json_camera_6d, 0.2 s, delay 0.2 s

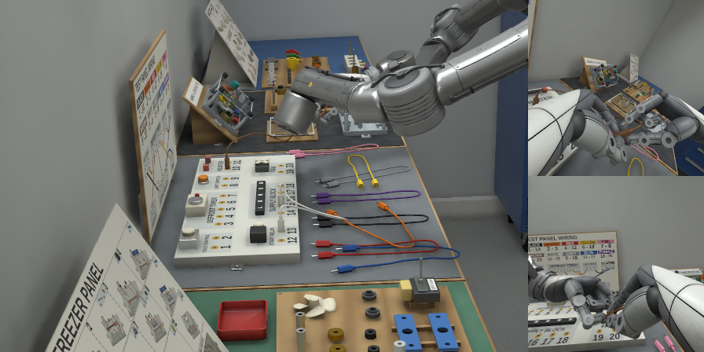R 139 -146 2097, -49 83 -27, -87 -44 21, 0, tips 17 39 134, 17 60 136, 7 47 70, -11 45 61. L 129 -126 2089, 65 21 73, 70 21 -69, 0, tips 18 -41 123, 20 -61 124, 7 -49 67, -11 -46 60. Base. Camera 734, -5 -94 -34
{"right": {"position": [0.139, -0.146, 2.097], "rotation": [-0.050, -0.340, -0.939, -0.873, -0.442, 0.207], "gripper": 0.000, "thumb": [0.017, 0.039, 0.134], "index": [0.017, 0.060, 0.136], "middle": [0.007, 0.047, 0.070], "ring": [-0.011, 0.045, 0.061]}, "left": {"position": [0.129, -0.126, 2.089], "rotation": [0.295, -0.956, 0.008, 0.696, 0.209, -0.686], "gripper": 0.000, "thumb": [0.018, -0.041, 0.123], "index": [0.020, -0.061, 0.124], "middle": [0.007, -0.049, 0.067], "ring": [-0.011, -0.046, 0.060]}, "base": [0.000, 0.000, 0.000]}

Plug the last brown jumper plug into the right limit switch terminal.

{"right": {"position": [0.139, -0.145, 2.097], "rotation": [-0.051, -0.340, -0.939, -0.874, -0.439, 0.206], "gripper": 0.000, "thumb": [0.021, 0.077, 0.116], "index": [0.026, 0.022, 0.114], "middle": [0.007, 0.048, 0.068], "ring": [-0.011, 0.046, 0.060]}, "left": {"position": [0.129, -0.127, 2.090], "rotation": [0.297, -0.955, 0.007, 0.695, 0.211, -0.687], "gripper": 0.000, "thumb": [0.018, -0.039, 0.123], "index": [0.020, -0.062, 0.124], "middle": [0.007, -0.049, 0.067], "ring": [-0.011, -0.047, 0.060]}, "base": [0.000, 0.000, 0.000]}
